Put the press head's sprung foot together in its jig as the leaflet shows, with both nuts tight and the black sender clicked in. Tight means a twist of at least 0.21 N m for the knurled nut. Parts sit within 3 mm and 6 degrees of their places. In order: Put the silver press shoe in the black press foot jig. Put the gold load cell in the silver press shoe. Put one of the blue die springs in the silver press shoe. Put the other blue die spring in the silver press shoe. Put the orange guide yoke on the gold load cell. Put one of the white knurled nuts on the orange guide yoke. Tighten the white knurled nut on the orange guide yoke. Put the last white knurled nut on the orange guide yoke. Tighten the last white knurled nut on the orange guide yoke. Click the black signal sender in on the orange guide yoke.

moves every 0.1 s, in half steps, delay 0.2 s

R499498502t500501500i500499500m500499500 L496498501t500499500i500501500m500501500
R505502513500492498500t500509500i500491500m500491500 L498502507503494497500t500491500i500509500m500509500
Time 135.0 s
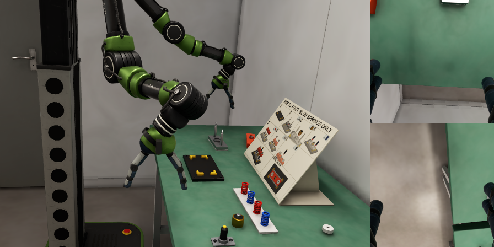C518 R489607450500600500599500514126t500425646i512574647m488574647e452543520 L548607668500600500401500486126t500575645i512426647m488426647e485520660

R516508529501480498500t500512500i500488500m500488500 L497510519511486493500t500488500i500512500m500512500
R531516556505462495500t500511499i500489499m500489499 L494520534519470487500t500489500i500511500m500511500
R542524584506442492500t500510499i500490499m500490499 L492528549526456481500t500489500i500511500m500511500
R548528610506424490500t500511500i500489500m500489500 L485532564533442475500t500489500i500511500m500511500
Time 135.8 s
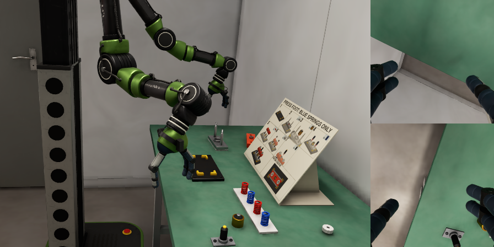C518 R500613472504600506577493563084t500449645i512550647m488550647e445546532 L546614682510596527417523450086t500552646i512449647m488449647e475529661

R506512639503396495500t500512500i500488500m500488500 L441516554528410470500t500500499i500501500m500501500
R494504631499396496500t500501500i500499500m500499500 L435512543523410469500t500487498i500511499m500511499
R484498626497394495500t500510498i500492499m500492499 L431508536517408471500t500503500i500499500m500499500
R479492613495402495500t500504500i500496500m500496500 L426506527513408470500i500499500m500499500
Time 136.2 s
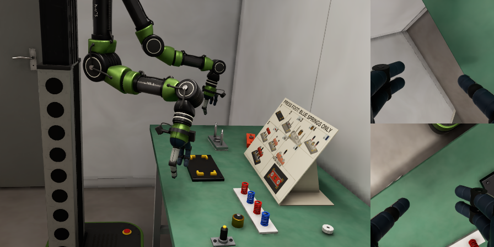C518 R503616498501599510524490597056t500463645i512536647m488536647e431547544 L538617693506587550459547422070t500544645i512456647m488456647e462537661

R476490595495412497500t500505500i500495500m500495500 L424506517509408469500
R481488571495430497500t500508499i500493499m500493499 L423504507504408468500t500502500
R486488549497448497500t500519495i500485497m500485497 L425502496500408469500
R493490529499468496500t500499500i500500501m500500501 L429500489494408468500
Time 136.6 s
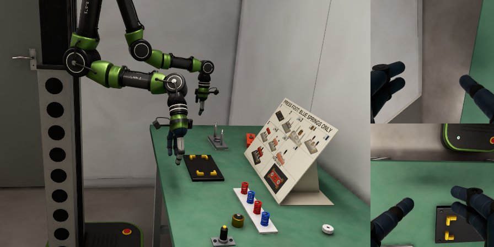C518 R499615517497600505466494594047t500468645i512532646m488532646e413545546 L525619698491583555516556419071t500545645i512457647m488457647e448543659

Ri500505501m500505501 L431498480490408468500
Rt500489503 L437496472485408467500
L442492467481410466500
R496500499500500500500 L451486461479412464500
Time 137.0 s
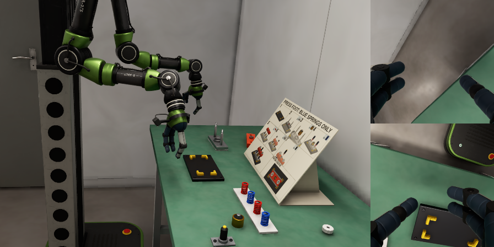C518 R498614522498600504449496586041t500471645i512529646m488529646e406543545 L512619696479588543568545441071t500545645i512456647m488456647e433546655

L458478457474414463500
L468474456472422464500
L478470460473432466500
R500498500 L488472468476446471500
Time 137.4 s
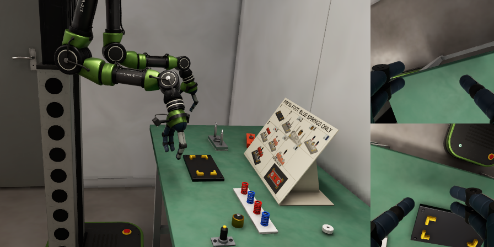C518 R498614522498600504449496586046t500468646i512531646m488531646e406543545 L504616688483597518596520483071t500545645i512456647m488456647e418548650

L494476477482460478500
L499484486488476486500
hold
L500498498498496499500
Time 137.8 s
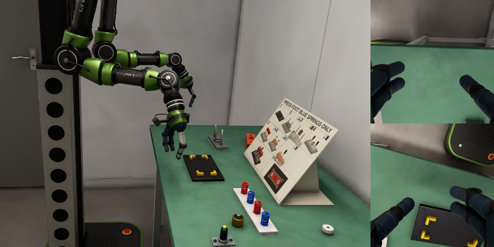C518 R498614522498600504449496586046t500468646i512531646m488531646e406543545 L502612682497600501599503513071t500545645i512456647m488456647e408547646

hold
hold
hold
hold
L498498499
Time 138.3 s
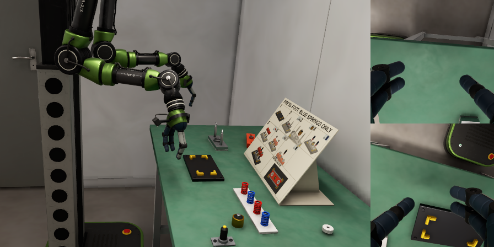C518 R498614522498600504449496586046t500468646i512531646m488531646e406543545 L502611682498600499599502516071t500545645i512456647m488456647e407547646

R496500499
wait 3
B500499500
B503494500
B508485501
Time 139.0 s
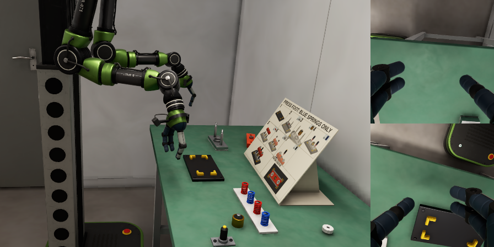C518 R498614522498600504449496586046t500468646i512531646m488531646e405543545 L502611682498600499599502516071t500545645i512456647m488456647e407547646

L499498496 B514475502
B519466503
B524458503
B527452504
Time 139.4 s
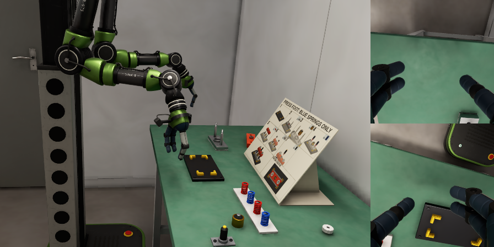C518 R501613518498600503449496586046t500468646i512531646m488531646e409543540 L505611678498600499599502516071t500545645i512456647m488456647e411547640

B530447504
B531444504
B532442504
B532442505
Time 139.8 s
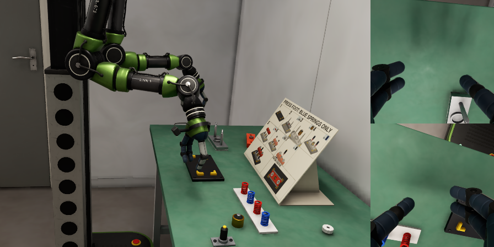C518 R517614499498600504448496585046t500468646i512531646m488531646e424543521 L519611659498600499599502517071t500545645i512456647m488456647e424546622

B531445505
B529449504
B526454503
B522461503
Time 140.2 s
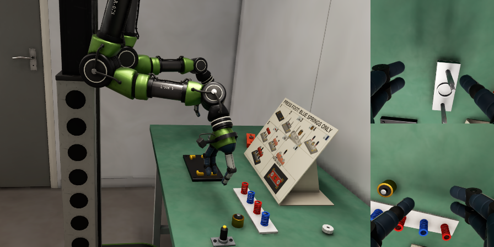C518 R535614478498600504446495584046t500468646i512531646m488531646e442543499 L535611638498600499598502518071t500545645i512456647m488456647e441547599

B517470502
B511479502
B506488501
L495500505
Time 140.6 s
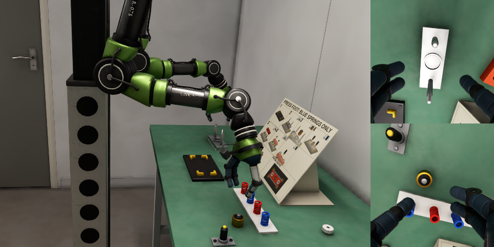C518 R549614463497600504446495584046t500468646i512531646m488531646e455543484 L547611623498600500598502519071t500545645i512456647m488456647e453546584

hold
hold
hold
hold
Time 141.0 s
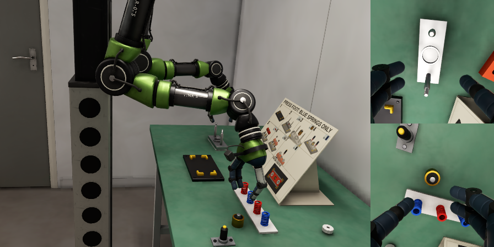C518 R550614461498600504446496584046t500468646i512531646m488531646e457543481 L548611621498600499598502520071t500545645i512456647m488456647e455546581

hold
hold
R498498500
hold
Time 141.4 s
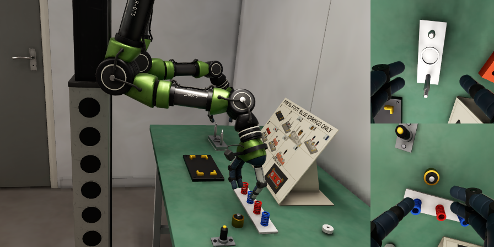C518 R550614461498600504446496584046t500468646i512531646m488531646e457543481 L549611621498600499598502519071t500545645i512456647m488456647e455547581

hold
hold
hold
L497500496
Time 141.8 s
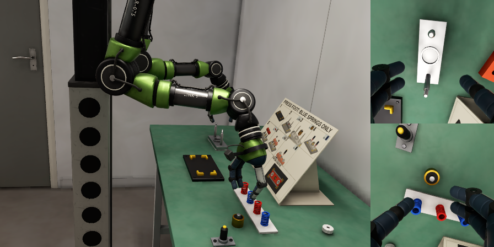C518 R550613461498600504446496584046t500468646i512531646m488531646e457543481 L548611621498600499598502519071t500545645i512456647m488456647e455547581

L494500493
hold
hold
hold
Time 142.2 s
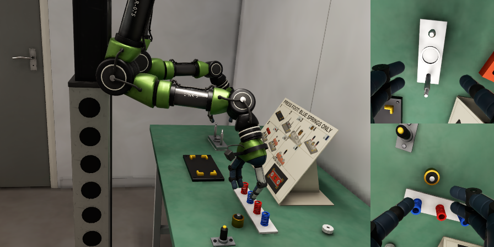C518 R550614461498600504446496584046t500468646i512531646m488531646e457543481 L548611621498600499598502520071t500545645i512456647m488456647e454546581

hold
L498524500
L496550501
L494582501502502500500
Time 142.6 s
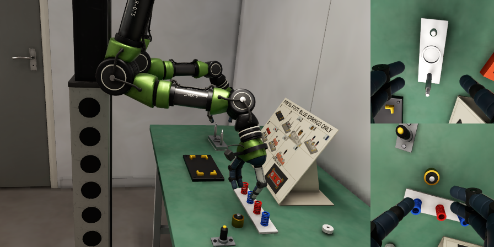C518 R550613461498600504446496584046t500468646i512531646m488531646e457543481 L548611620498600499598502519071t500545645i512456647m488456647e454546581

L492600502t500496500i500504500m500504500
L492604502t500495500i500505500m500505500
L494594501t500495500
L496568501t500495500i500505500m500505500
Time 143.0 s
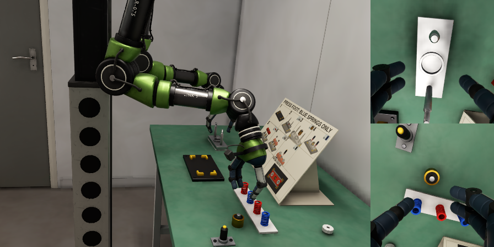C518 R550613461498600504446496584046t500468646i512531646m488531646e457543481 L547626621498600500598502519068t500543645i512458647m488458647e456547582

L496542499t500495500i500505500m500505500
L498520498t500495500i500505500m500505500
Lt500495500i500505500m500505500
Lt500500501i500505500m500505500
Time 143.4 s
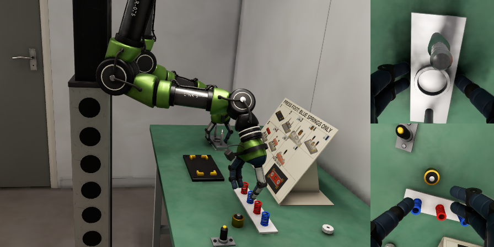C518 R550613461498600504446496584046t500468646i512531646m488531646e457543481 L547638621498600500598502519056t500537645i512464647m488464647e459547583

Lt500498500i500502500m500502500
Lt500491498i500506499m500506499
R498502500 L500496500t500483496i500510498m500510498
R496520499500506500500 L500476500500502500500t500482495i500512497m500512497
R489542496500512500500 L498456498500506500500t500482496i500514497m500514497
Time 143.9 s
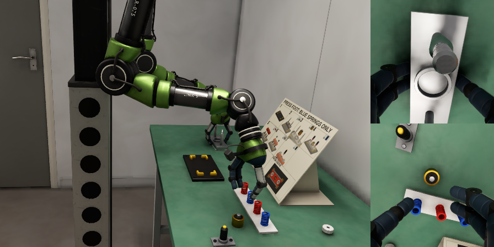C518 R550613461498600504446496584046t500468646i512531646m488531646e457543481 L547638621498600500598502519052t500536646i512466647m488466647e459547583

R487554495500514500500 L499446494500518500500
R487552495500514500500 L495448487500532500500
R491534496 L494464481500544500500
L493480479500550500500
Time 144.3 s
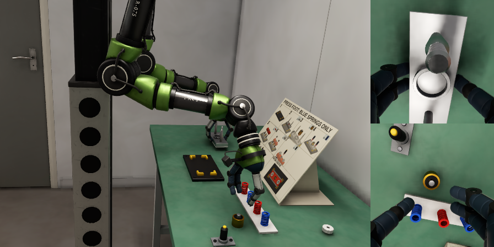C518 R549619461498600504450495587046t500468646i512531646m488531646e458543481 L547633620498600500599502515050t500534645i512466647m488466647e457547582

R498504498 L493492477500558500500
L491494475498568500500
L489494470498582500500
L489494466498596500500
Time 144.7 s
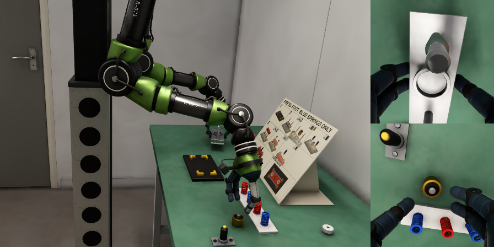C518 R548624460498600504454495588046t500468646i512531646m488531646e459543481 L546629617497600501599503485050t500534645i512466647m488466647e456547581

L487494460500610500500
L484496454498620500500
L483496450498626500500
L484494452498628500500
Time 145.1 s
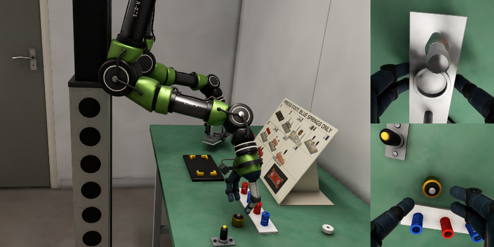C518 R548624460498600504454496588046t500468646i512531646m488531646e459543481 L544629611498600503576503435050t500534645i512466647m488466647e459547583

L483494450498628502500
L484494452500628502500
L481494451505628497500
L479494449508626490500
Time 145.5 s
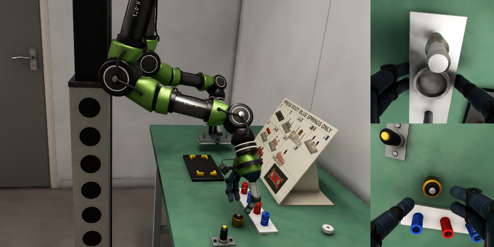C518 R548624460498600504454496588046t500468646i512531646m488531646e459543481 L541629603501600503508503400050t500534645i512466647m488466647e464547586

L479494447513626483500
L477496450514624479500
L480496453514624479500
L480496455513624485500
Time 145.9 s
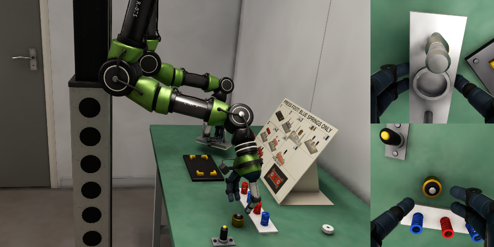C518 R548624460498600504454496588046t500468646i512531646m488531646e459543481 L539628594509599505436510424050t500534645i512466647m488466647e464547586

L485494456512624491500
L485494458514624497500
L487494458513624503500
L487494456514624509500
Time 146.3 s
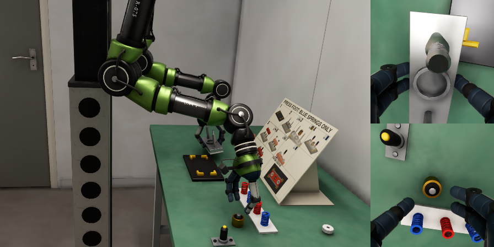C518 R548624460498600504454495588046t500468646i512531646m488531646e459543481 L536628586523597501403523490050t500534645i512466647m488466647e457547587

L486494454516624517500
L486494452519624521500
L485494450517624521500
L487494448514626518500
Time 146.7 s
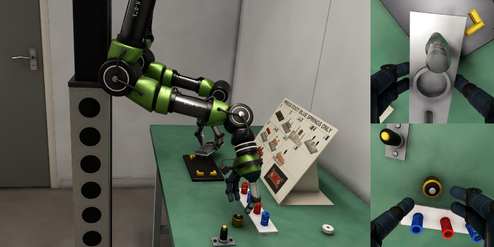C518 R548624460498600504454495588046t500468646i512531646m488531646e459543481 L534628578516599494423516562050t500534645i512466647m488466647e458547589

L483494450510626510500
L482494453507626505500
L482494453502628502500
L482494453500628500500
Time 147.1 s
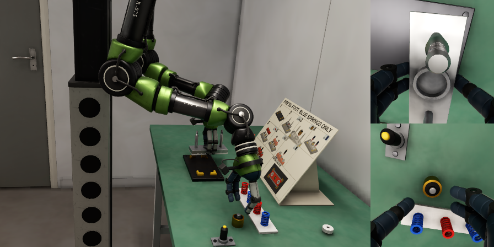C518 R548624460498600504454495588046t500468646i512531646m488531646e459543481 L531627568500600498498502600050t500534645i512466647m488466647e458547593

L482496453498626500500
L484494454498624498500
L487494458498612498500
L488494464498596498500
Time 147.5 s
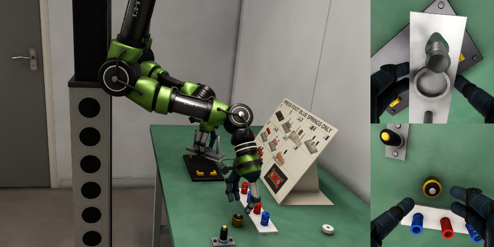C518 R548624460498600504454495588046t500468646i512531646m488531646e459543481 L528627560498600500562502578050t500534645i512466647m488466647e454546598

L490494473498570500500
L492496481498548500500
hold
L497496496498510498500
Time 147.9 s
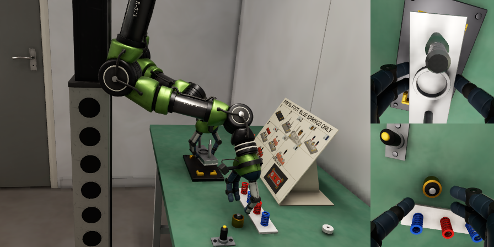C518 R548624460498600504454495588046t500468646i512531646m488531646e459543481 L526627554498600501596502528050t500534645i512466647m488466647e449544603

hold
hold
hold
R498520500 L498512498498500502500
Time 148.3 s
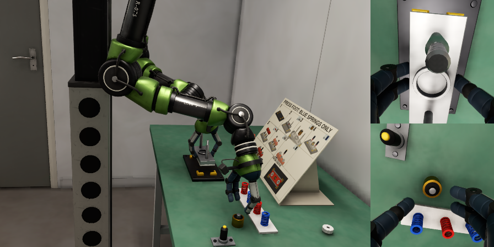C518 R548624460498600504454495588046t500468646i512531646m488531646e459543481 L526627553498600500599502517050t500534645i512466647m488466647e448544604

R498540500 L500526498
R498558500 L500532498501502504500
R500562500502502498500t500504500i500496500m500496500 L500526500
R498552500t500505500 L500520500
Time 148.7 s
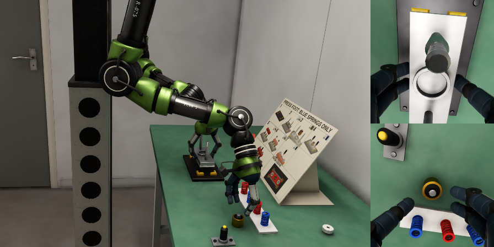C518 R548627460497600504454495588046t500468646i512531646m488531646e460544481 L526629552497600500599503517050t500534645i512466647m488466647e449544603

R498534498t500505500i500495500m500495500 L498516500
R498516500t500505500i500496500m500496500 L496518501i500512498m500512498
Rt500505500i500496500m500496500 L495526503
Rt500505500i500496500m500496500 Lt500497500i500505500m500505500
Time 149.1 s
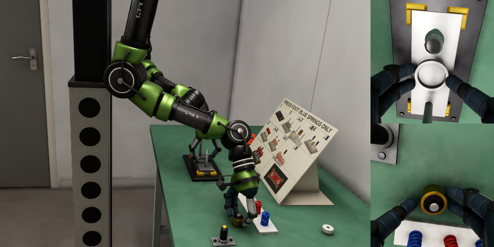C518 R548636460498600505454495589038t500472646i512527646m488527646e463544481 L527632552497600500599503516037t500525643i512471646m488471646e450545602

R502500500t500505500i500496500m500496500 Lt500508502i500496501m500495501
Rt500500499i500496500m500496500 Lt500515502i500489501m500489501
Ri500496500m500501500 Lt500517502i500487501m500487501
Rt500505498i500498499m500497499 L495526505t500521503i500486502m500486502
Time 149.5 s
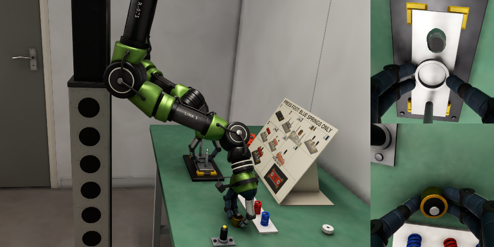C518 R548637460499600504454495589029t500477646i512523646m488523646e463544480 L526632552497600500599503516038t500526643i512471645m488471645e451545602

Rt500512497i500495498m500493498 Lt500523503m500493500
Rt500516495i500492497m500490497 Lt500526504i500499500m500499500
Ri500490497m500489497 Lt500528504
Lt500530503
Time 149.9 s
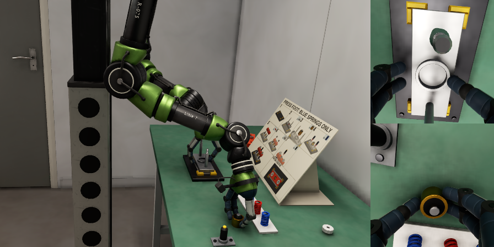C518 R548637460499600505454495589027t500478645i512522646m488523646e463545481 L526632552499600500599501516053t500528642i512457647m488458647e450545602

Rm500488497 Lt500505500i500501500
Ri500489497 Lt500491500
Rt500513496 Lt500487500
Rt500514495m500487496 Lt500489500
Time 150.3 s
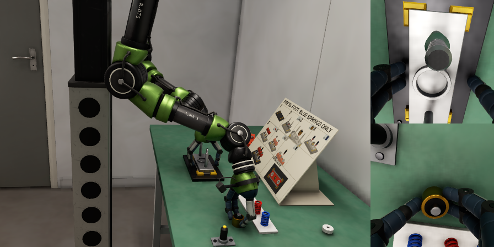C518 R548637460498600504454495589025t500480645i512522646m488523646e463545481 L526636552497600500599503516080t500555646i512458647m488458647e451545601

L496500501t500493499
Ri500489496 Lt500498500
hold
Lt500501500
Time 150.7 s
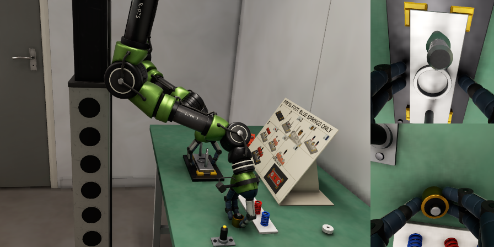C518 R548637460499600505454495589025t500480645i512521646m488523646e463545481 L526635552496600500599504516066t500542646i512459647m488458647e451545601

hold
R500498500 L500500500
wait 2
R498478502500498500500 L500478500
R496454511500496500500 L502456502
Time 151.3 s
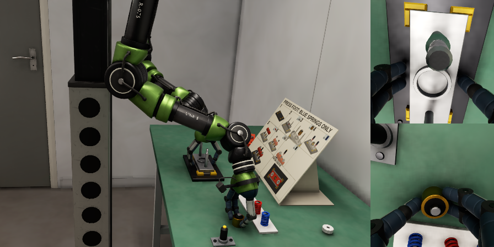C518 R548637460499600505454495589025t500480645i512521646m488522646e463545480 L526635552496600500599504516066t500542645i512459647m488458647e451545601

R491434535500488500500 L517442503500498500500
R485426563498480500500 L536442507500496500500t500496500i500504500m500504500
R475430595500468500500 L568460514500492500500t500488500i500512500m500512500
R472434620500460500500 L592480528500490500500t500488500i500512500m500512500
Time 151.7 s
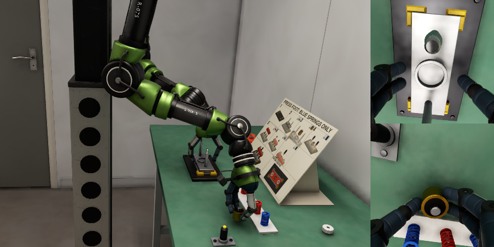C518 R548631462498600504452495588025t500480645i512521646m488522646e460544480 L527630553496600500599504516066t500542645i512459647m488458647e450545602

R469438635502454500500 L597496561500486500500t500488500i500512500m500512500
R469440642500452502500 L586500598500482500500t500497499i500502499m500502499
R467440642502452502500 L564502628500478498500t500492498i500506499m500506499
R465440644502452502500 L545502644500478498500t500499500i500501500m500501500
